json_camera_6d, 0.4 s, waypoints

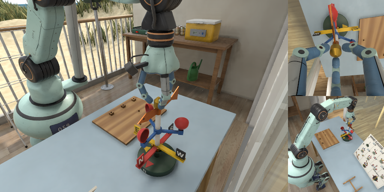R 40 10 441, 2 86 51, -23 -49 84, 31, tips 0 -24 146, 20 11 147, -21 12 147. Base. Camera 1240, -2 -86 -51
{"arm": {"position": [0.040, 0.010, 0.441], "rotation": [-0.974, 0.131, -0.187, -0.228, -0.491, 0.841], "gripper": 0.031, "thumb": [0.000, -0.024, 0.146], "index": [0.020, 0.011, 0.147], "middle": [-0.021, 0.012, 0.147]}, "base": [0.000, 0.000, 0.000]}

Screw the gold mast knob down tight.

{"arm": {"position": [0.040, 0.011, 0.442], "rotation": [-0.682, 0.381, -0.624, -0.731, -0.333, 0.595], "gripper": 0.031, "thumb": [0.000, -0.024, 0.146], "index": [0.020, 0.011, 0.147], "middle": [-0.021, 0.012, 0.147]}, "base": [0.000, 0.000, 0.000]}
